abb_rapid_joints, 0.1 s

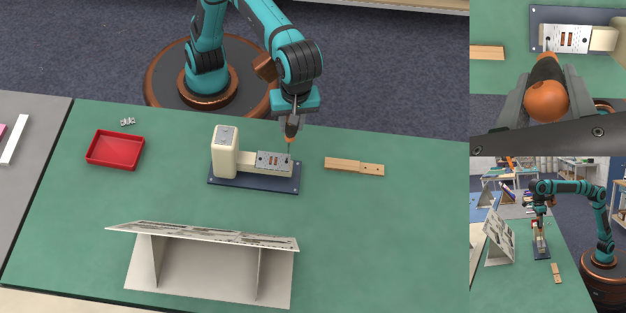R joints -29 18 62 0 100 -166, 726 362 247, 0 0 -100, 25 -97 0, 33. Camera 1518 351 1295, -54 -9 -83, -14 99 -2
MoveAbsJ [-28.6,17.5,62.3,-0.3,100.0,-166.1], vmax, fine, tool0;
g_MoveTo 32.9;

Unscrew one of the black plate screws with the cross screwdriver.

MoveAbsJ [-28.6,17.7,61.8,-0.3,100.4,-166.3], vmax, fine, tool0;
g_MoveTo 23.7;
